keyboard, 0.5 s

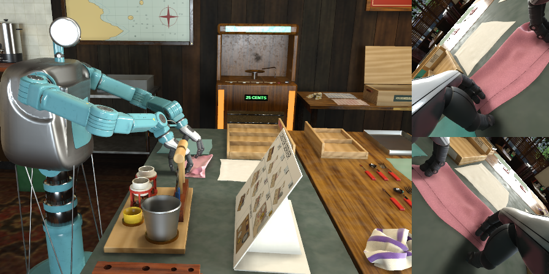R -106 582 1485, -8 100 -1, 99 8 -8, 36, tips 15 21 124, 21 72 125, 4 72 125. L -64 582 1675, -8 100 4, -98 -9 18, 36, tips 15 -21 125, 21 -72 125, 4 -73 125. Base. Camera 601, 0 28 96, 100 -1 0

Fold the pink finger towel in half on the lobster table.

R> a5 f1 s1 L> a6 f1 index 0 -1 0
